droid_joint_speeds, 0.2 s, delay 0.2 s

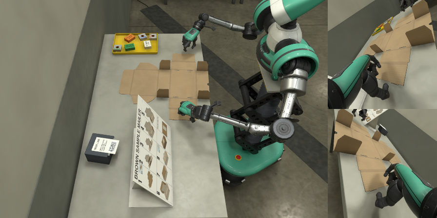R joints 3 35 13 108 72 -75 -45, 458 -298 39, 14 15 -98, 67 71 21, 35, tips 15 13 111, 15 81 112, 6 44 74, -10 40 66, -22 39 59. L joints 28 61 -31 99 94 -50 -43, 501 240 40, 12 -17 -98, -57 79 -21, 36, tips 15 -12 111, 15 -81 113, 6 -44 74, -10 -40 66, -21 -39 60. Torso joints 292. Base. Camera 618 1160 1208, 0 -63 -77, -100 0 0

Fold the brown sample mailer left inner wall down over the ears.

[0.04, -0.07, -0.14, -0.26, -0.02, 0.13, -0.24, 0.63, 0.000, 0.000, 0.000, 0.000, 0.000, 0.000, 0.000, 0.000, 0.000, 0.000, 0.000, 0.000, 0.000, 0.000, 0.000, -0.16, -0.06, -0.04, -0.05, -0.09, 0.19, -0.09, 0.63, 0.000, 0.000, 0.000, 0.000, 0.000, 0.000, 0.000, 0.000, 0.000, 0.000, 0.000, 0.000, 0.000, 0.000, 0.000, 0.000, 0.000, 0.000, 0.00]
